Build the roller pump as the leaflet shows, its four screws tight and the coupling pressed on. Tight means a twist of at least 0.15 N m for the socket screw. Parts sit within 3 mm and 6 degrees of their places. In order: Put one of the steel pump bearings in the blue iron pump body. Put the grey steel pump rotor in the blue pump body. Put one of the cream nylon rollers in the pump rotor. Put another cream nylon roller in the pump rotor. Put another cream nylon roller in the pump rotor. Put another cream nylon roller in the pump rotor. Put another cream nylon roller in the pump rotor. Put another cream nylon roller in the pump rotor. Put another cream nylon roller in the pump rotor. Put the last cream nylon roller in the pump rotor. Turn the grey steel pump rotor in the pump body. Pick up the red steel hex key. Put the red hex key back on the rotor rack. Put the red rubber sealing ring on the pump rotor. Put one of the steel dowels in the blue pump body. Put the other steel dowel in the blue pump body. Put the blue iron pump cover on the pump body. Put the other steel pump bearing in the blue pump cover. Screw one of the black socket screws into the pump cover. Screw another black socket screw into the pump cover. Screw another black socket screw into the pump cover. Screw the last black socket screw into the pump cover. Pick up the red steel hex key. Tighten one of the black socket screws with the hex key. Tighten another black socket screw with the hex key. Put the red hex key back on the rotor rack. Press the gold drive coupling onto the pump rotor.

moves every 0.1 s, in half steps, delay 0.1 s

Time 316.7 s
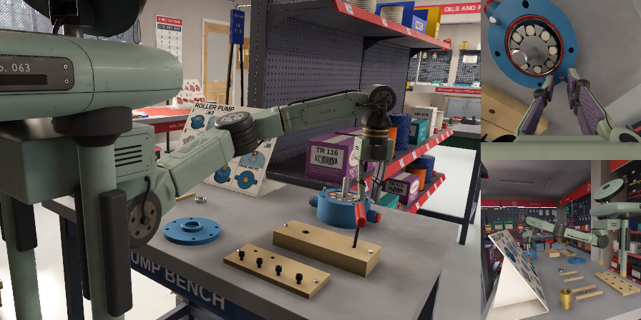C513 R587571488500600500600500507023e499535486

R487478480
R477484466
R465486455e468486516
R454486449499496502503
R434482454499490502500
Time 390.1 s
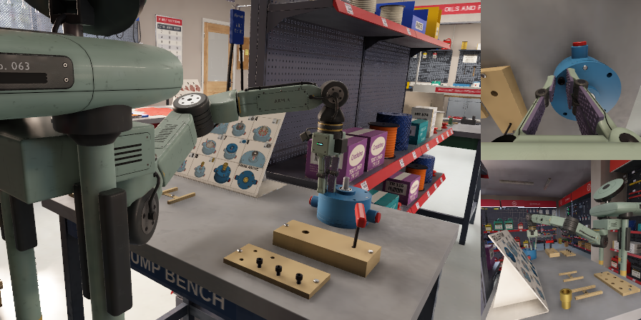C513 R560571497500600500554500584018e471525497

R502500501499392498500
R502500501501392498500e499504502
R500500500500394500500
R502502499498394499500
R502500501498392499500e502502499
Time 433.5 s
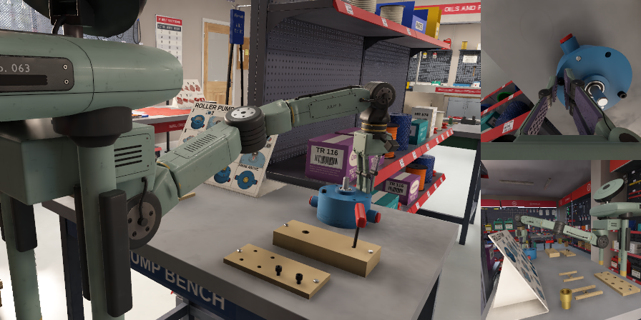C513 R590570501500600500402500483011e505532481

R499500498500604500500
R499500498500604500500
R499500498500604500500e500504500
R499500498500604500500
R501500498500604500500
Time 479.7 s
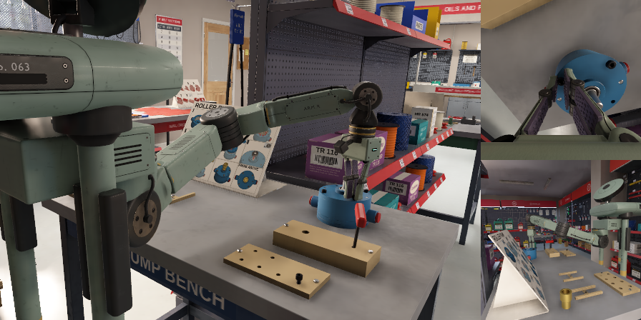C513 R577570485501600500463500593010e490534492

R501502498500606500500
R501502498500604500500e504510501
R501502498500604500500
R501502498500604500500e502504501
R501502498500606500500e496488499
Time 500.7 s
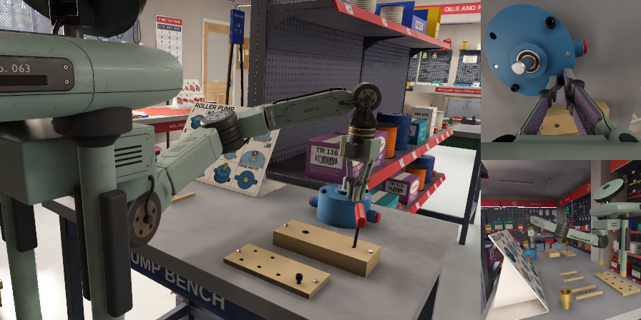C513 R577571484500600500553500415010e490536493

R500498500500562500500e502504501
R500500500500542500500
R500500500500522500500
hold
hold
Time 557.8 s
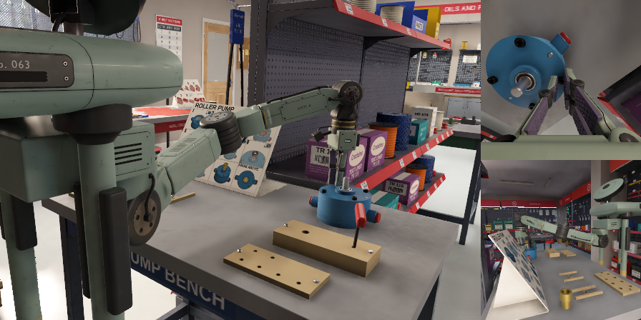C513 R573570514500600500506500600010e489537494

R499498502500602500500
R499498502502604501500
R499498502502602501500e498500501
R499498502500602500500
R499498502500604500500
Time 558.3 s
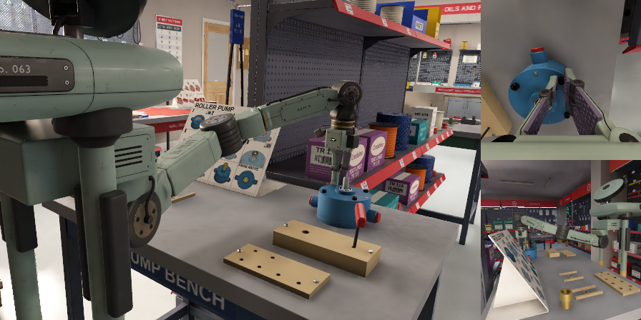C513 R573570514500600500584500554010e489538494

R499498502500604500500e500500500
R500498500500604500500
R502498501500600500500
R502498501500600500500e501500498
R500498500500600500500
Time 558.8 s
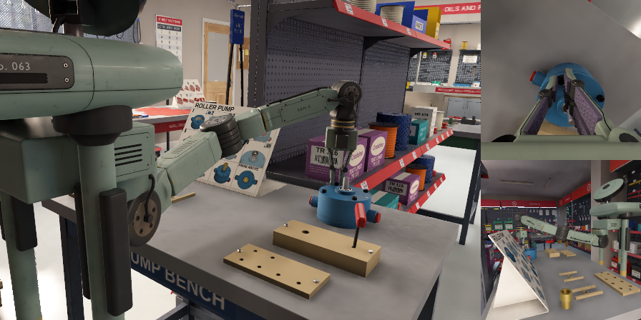C513 R573570514500600500593500463010e490539494

R500498500500592500500
R500498500500582500500
R500498500500560500500e498496499
R500498500500540500500
R500498500500522500500
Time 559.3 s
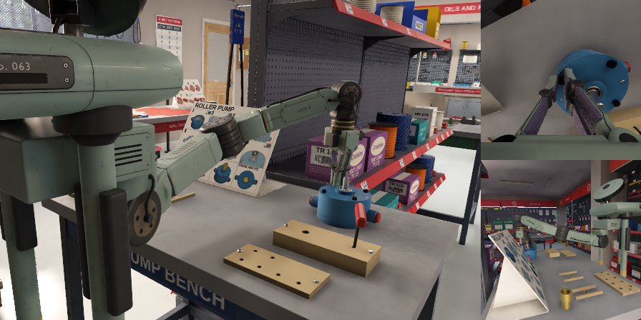C513 R573570514500600500546500411010e490539494

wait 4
R500496500
hold
hold
R500496500500500500509
hold
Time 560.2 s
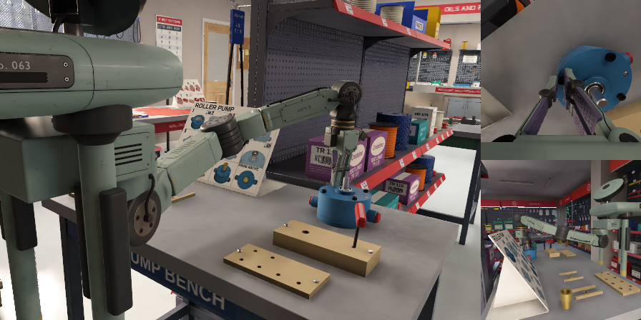C513 R573570514500600500540500408010e490539494

R498494499500500500514
R500496500501500498504
R500500500
R500502500500500500495
hold
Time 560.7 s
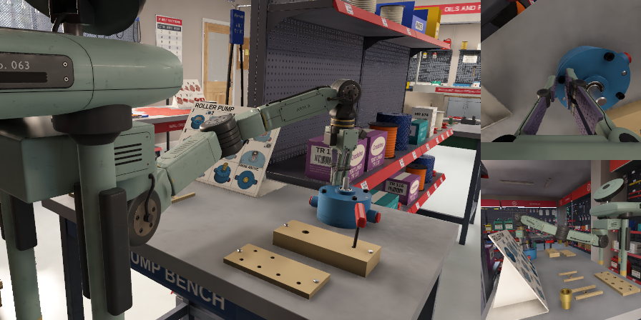C513 R573570514500600500540500408015e490539494

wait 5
R500502500
hold
hold
hold
R500496500500498500500
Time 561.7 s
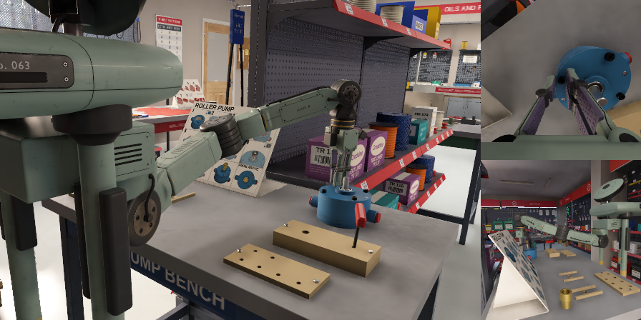C513 R573570514500600500540500408018e490539494

R500494500500496500505
R500488500500492500500
R498482499500488500500
R496476499500484500497
R495478496500480500500
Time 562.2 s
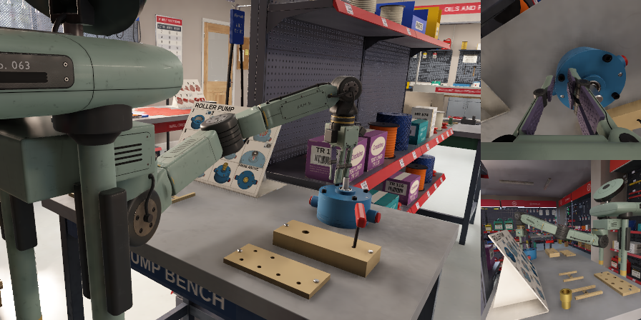C513 R572566514500600500548500412021e490537494

R492478493500474500500
R488476490500470500503
R484474491500466500500e488482499
R484474491500464500505
R482474489500464500500
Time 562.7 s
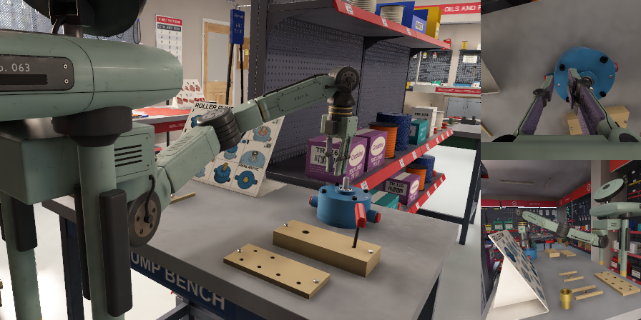C513 R569560512500600500571500430026e487533493

R485474487500464500500
R486480483498464501500
R490484478496464501500
R494488471496464501500e491490504
R495492465496464501504
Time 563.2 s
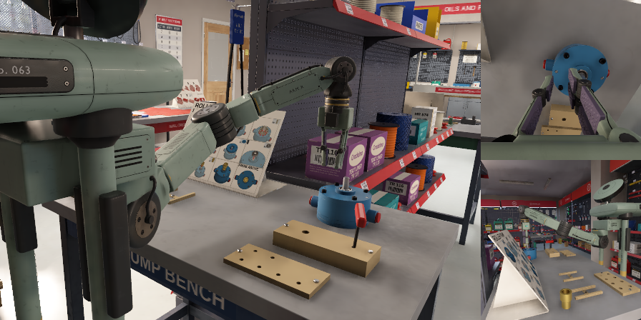C513 R566555507500600499590499457026e484531494

R498494464496464499500
R497494466496464499504
R497492466494464500500
R496492463494464500500e492494500
R497494466494464500500
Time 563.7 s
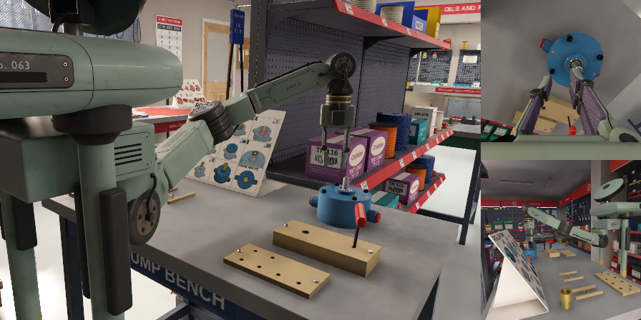C513 R565553497502600495599497489031e482530495

R495492465496464501503
R496492463496464499500
R498492464494464498500
R497494466494464500500e489492501
R497494466494464500503
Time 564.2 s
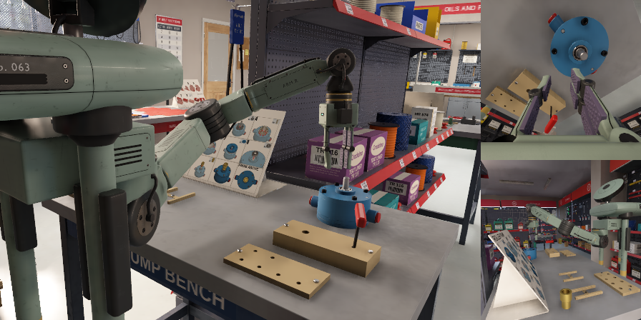C513 R565551488505600492597497523034e480529495

R496494463494464498500
R496494463494464498500
R495496465496464501500e488488499
R497494466496464501500
R495494465494464500500
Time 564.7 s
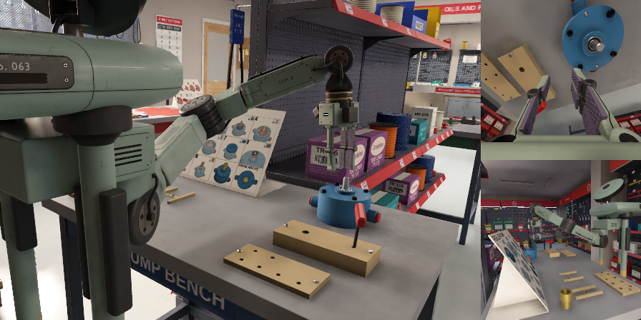C513 R564549479508599490584498554037e477526495

R497494468494462498503
R498496470497462497500
R500498471499464496500e482484497
R500500473499466496500
R501500475500464494500
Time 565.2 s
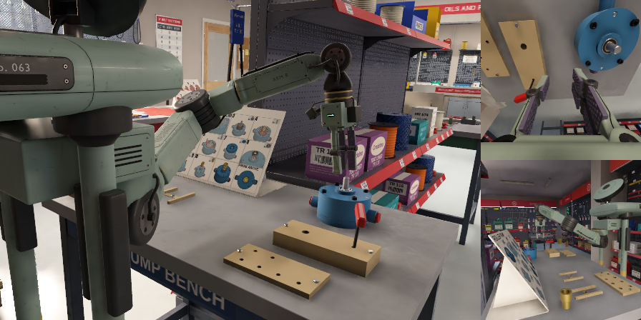C513 R563549471514599492561498579040e473523495

R502500478500464494500e491496502
R500500477500464494500e499506504
R500502477500464494504
R500502477502464494500
R500502477502464494500e501496498
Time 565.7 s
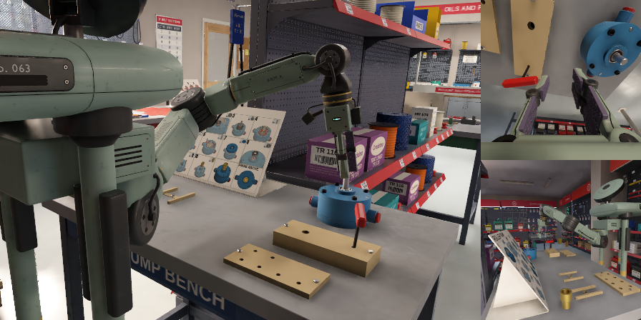C513 R563549465522598499531494595045e471522495

R500502477500466494497e508508502
R501502475500464494500
R501502475502464494500e509498496
R501502475502464494500
R500502477500464494500e514500496
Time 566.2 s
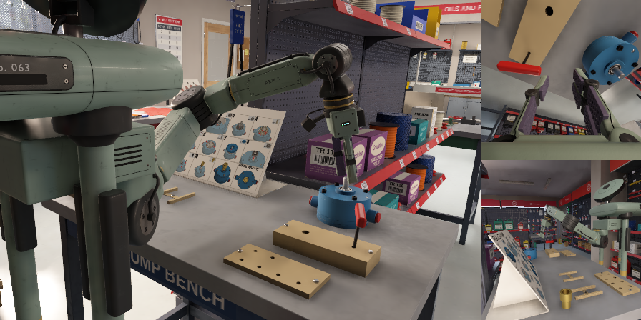C513 R563549458526596508498492600042e473522494

R500502479500464494500e518504497
R500502477500464494505
R501500475502466494500
R498500477502464494500e520492487
R498500477502464494497e528506489
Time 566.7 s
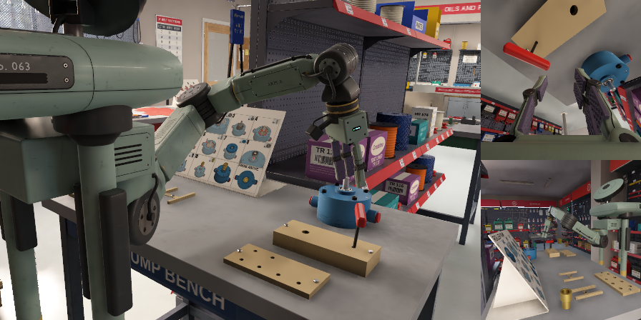C513 R563550452528594518464493593047e477520492

R500502477500464494500
R502502478502464494500
R502502478502464494500
R500502477502466494500e526492483
R498502477500466494500e533504487
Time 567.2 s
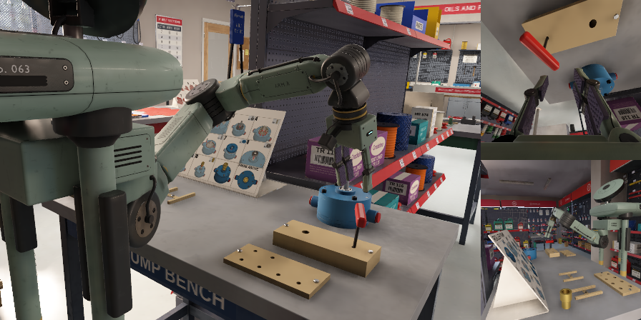C513 R563550446525593528436494576044e483517487

R499502475500464494500
R500502477502464494505
R500500477502464494500
R500500479502466494500
R500500485501478496496
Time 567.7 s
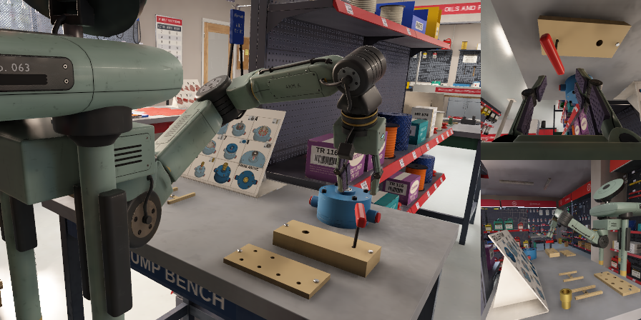C513 R563551440520591537414498551049e490514481

hold
hold
hold
hold
hold
R502510494501488498500
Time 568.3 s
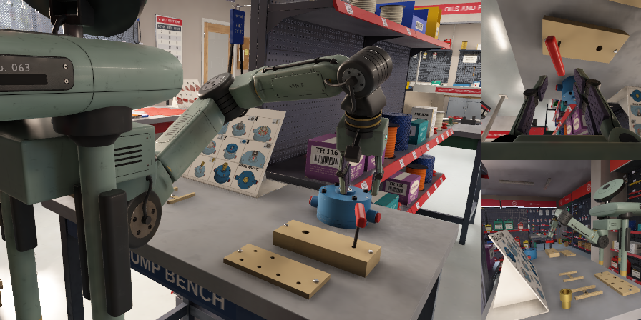C513 R563550439519591537412499548045e491513480

R501520490501476496500
R500534492501472498500
R500542500498476499500
R501544502498484499500
R501538502500488500500
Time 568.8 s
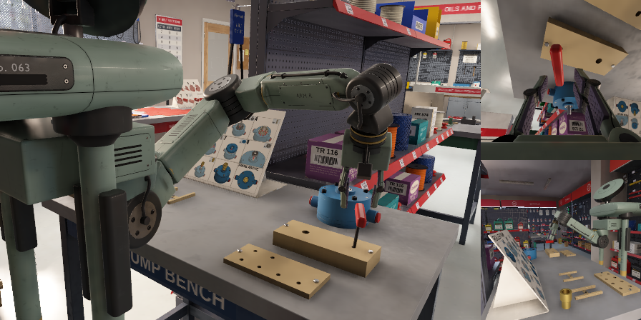C513 R563560438513591540404500529045e494515479

R502524501500492500500
R502514501501494498500
hold
R500502500500500500500
R500500500
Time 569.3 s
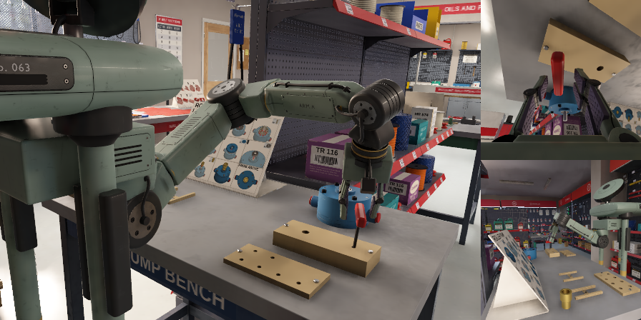C513 R563563438511590541403500525045e496516479

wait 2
R500502500
R499504502500500500503
R499508502500500500503
R499512502500500500494
R499514502
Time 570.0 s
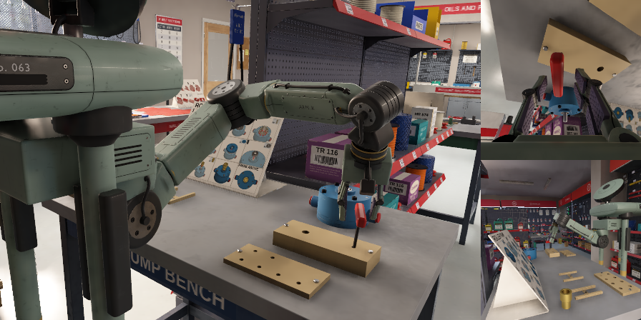C513 R563565438511590541403500525046e496517479

R499514502500500500490e498500501
R499512502
R499510502
hold
hold
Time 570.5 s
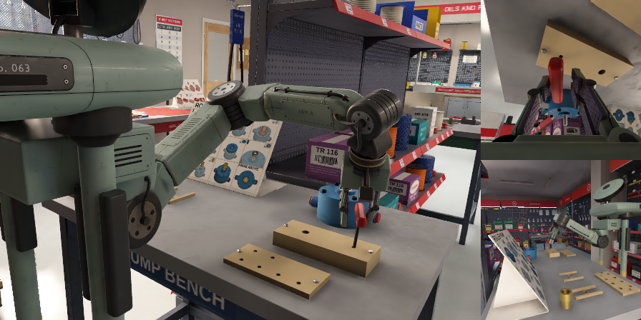C513 R563568439511590541403500525036e495517480

R500500500500500500492
hold
hold
hold
R500500500500500500494
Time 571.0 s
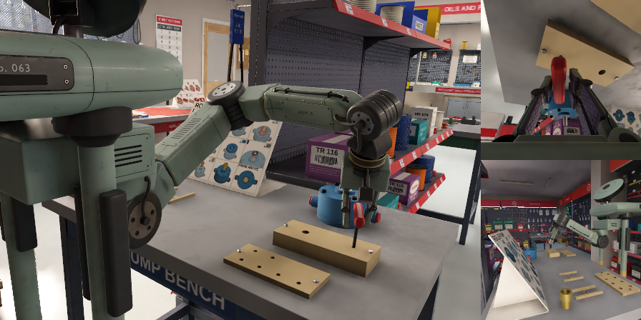C513 R563568439511590541403500525028e495517480

hold
hold
hold
R501500498500500500478
hold
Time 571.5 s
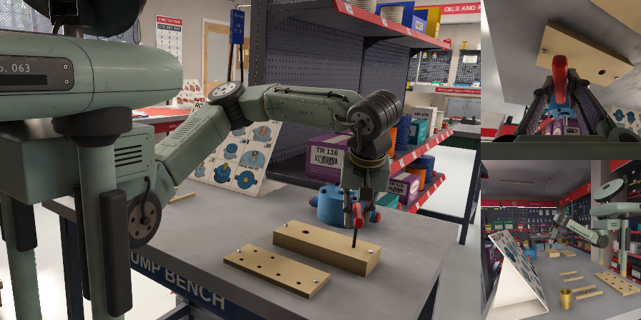C513 R563568439511590541403500525018e496517480

R500500500
hold
hold
hold
hold
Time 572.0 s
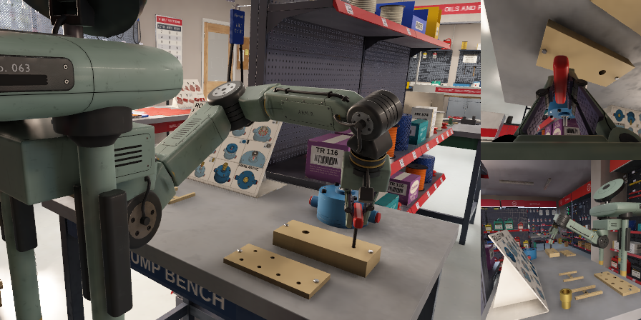C513 R563568439511590541403500525017e496517480

hold
R500498500
R500494500498500499500
R499488502498500501500
R501484502496500501500
R501480502496500501500
R501476504496500501500
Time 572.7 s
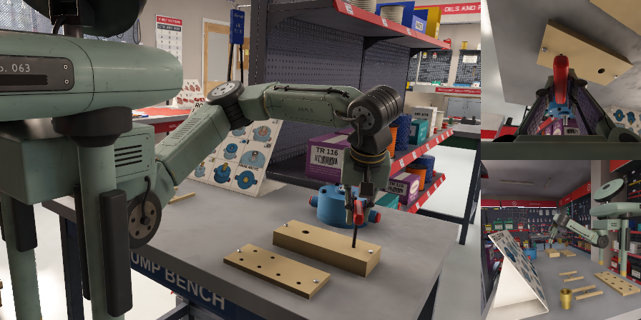C513 R564565439511591539403501525017e495517480

R501470504496500501500
R501464504496500501500
R501458504
R502452509e490480493
R505452518
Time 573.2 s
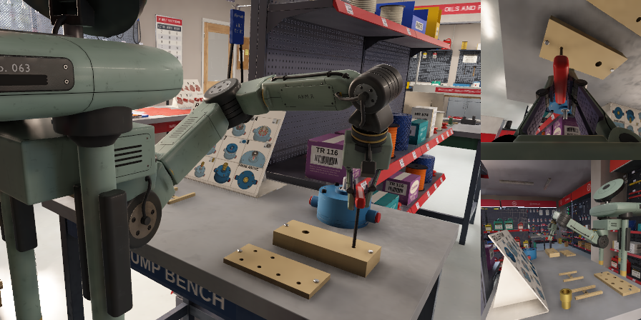C513 R564556440510593536403501525017e493514479

R509452528500502500500
R510454536
R511454541500502500500
R511462547500502500500
R512472553501504498500e483494508
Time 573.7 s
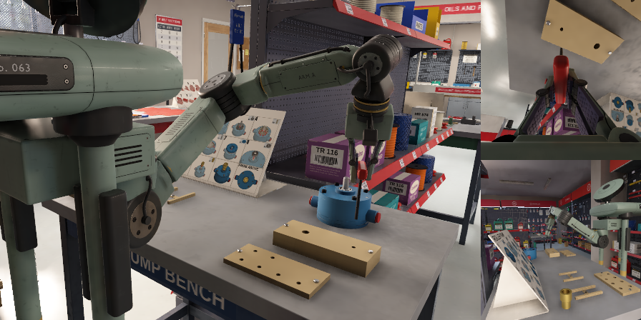C513 R566543449511593535404501527017e490512480

R515484556502506499500
R518492559502506501500
R517498563500506500500
R516498565
R516496561501506498500e488506511
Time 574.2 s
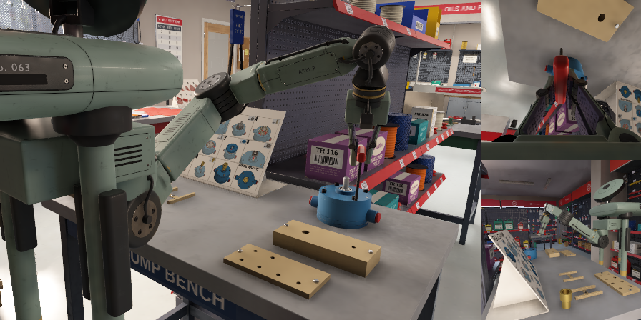C513 R570540465512593535405501531017e487514483

R517496555
R515496550502504501500
R513498548502504501500
R513502541500504500500
R511508534501504498500
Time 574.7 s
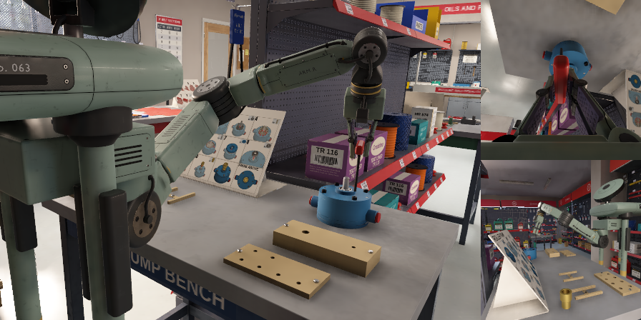C513 R574540479513593534406501535017e487516485

R507514525
R505518520
R504516516e496504505
R503514511
R503508505
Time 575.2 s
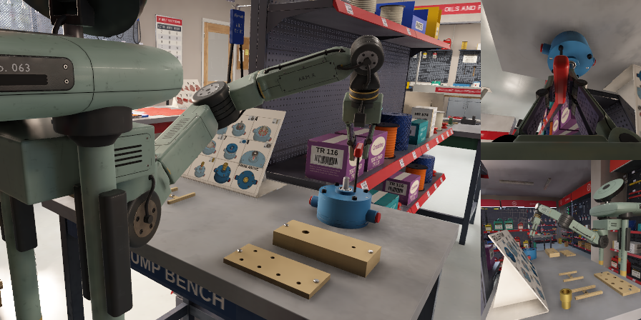C513 R576544485515593534407501536017e486518487

R501506502
hold
hold
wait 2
R502502501
R502504499
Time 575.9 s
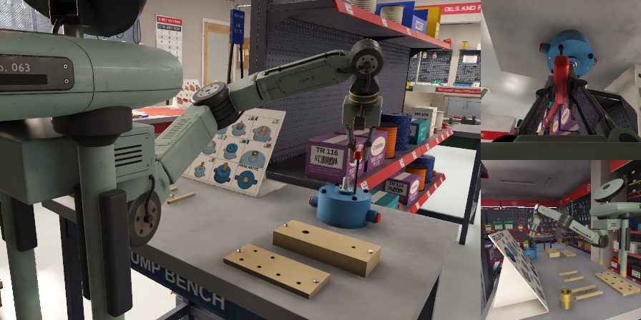C513 R577545486515593535407501536017e486519487

R501504498
R501506498
R500506500
R500506500
R500504500
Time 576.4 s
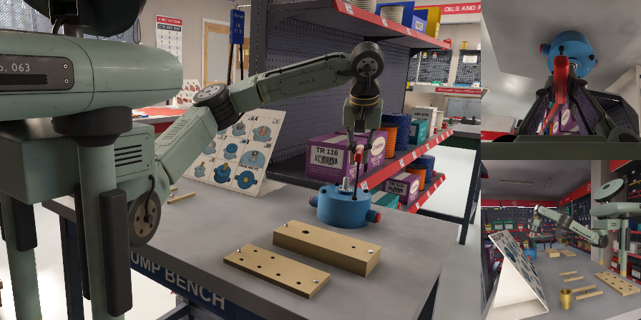C513 R577546486515593535407501536017e486520488

hold
R500502500
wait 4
R501502502
hold
hold
R501502502502500501500
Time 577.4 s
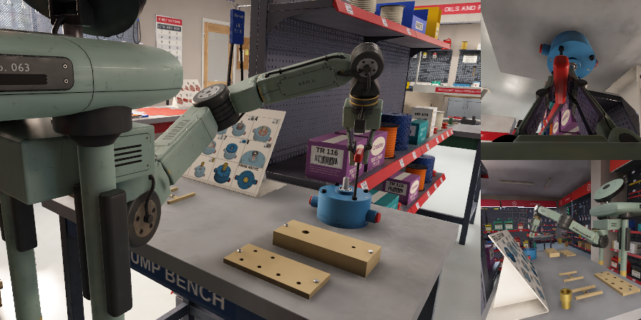C513 R577546486515593534407501536017e486520488

hold
R499504502
hold
hold
hold
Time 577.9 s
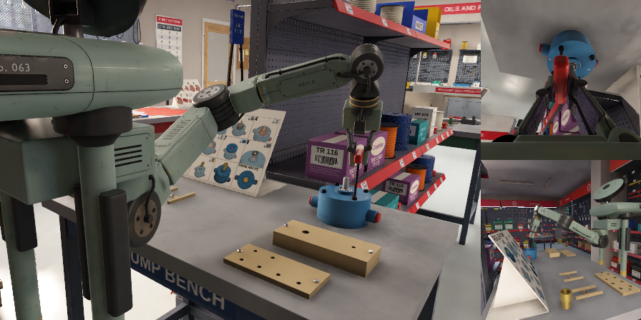C513 R577547486515593535407501536017e486520488

R500500500
R500502500
hold
R499504502
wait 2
R500500500502504501500
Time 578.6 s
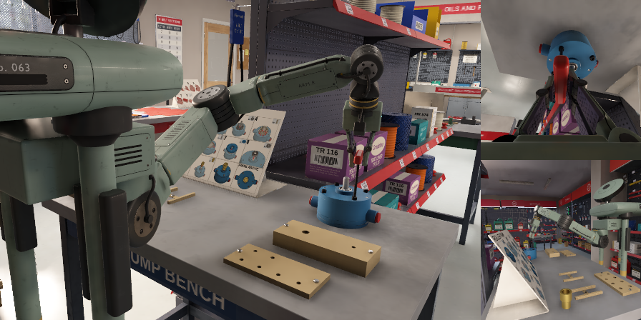C513 R577548486515593535407501536017e486520488

R500500500502510501500
R500498500500516500500
R500500500500520500500
R500500500500522500500e485500508
R500500500502522501500
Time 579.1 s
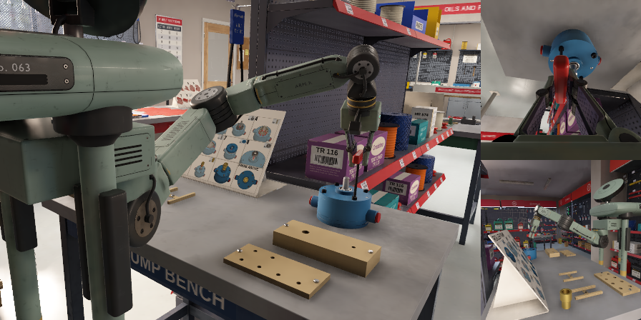C513 R577547486519593533412501548017e483521490

R500500500501518502500
R500500500499512502500
R498500501500506500500
R498500499
hold
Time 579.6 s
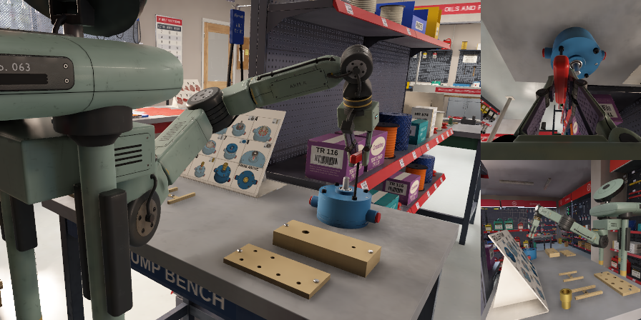C513 R577547486523592530419502558017e481522491

hold
R500500500501506502500
R500500500501510502500
R500500500499516502500
R500500500500520500500
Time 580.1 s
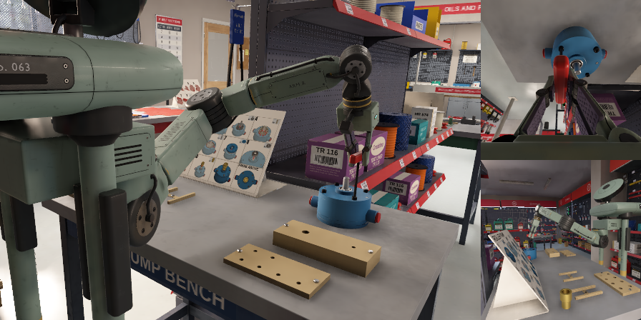C513 R577547486524592529422501562017e481523492

R500500500500522500500
R499500502500522500500
R499500502499518502500
R500500500501512502500
R500500500502506501500
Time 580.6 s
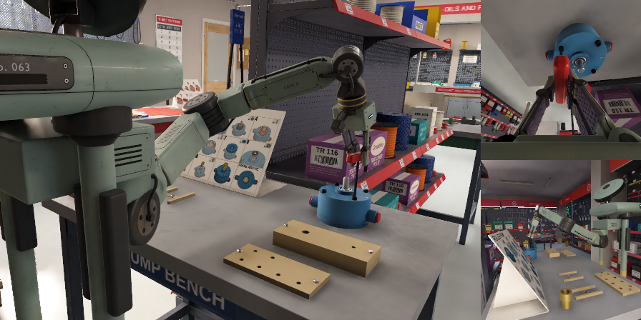C513 R577547486529593524434502575017e479525494

hold
hold
hold
R500500500502506501500
R500500500502510501500
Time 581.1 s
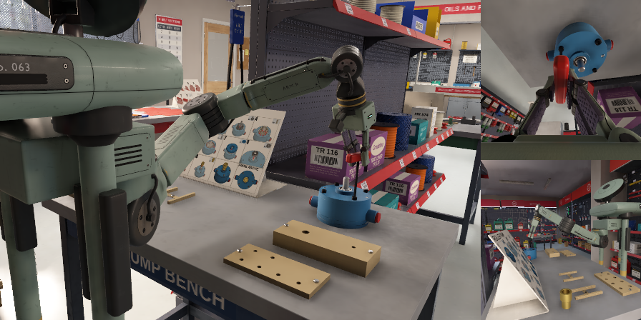C513 R577547486530593523437501577017e479526494

R500500500502516501500e493500504
R500500500500520500500
R500500500500522500500
R500500500502522501500
R500500500502518501500
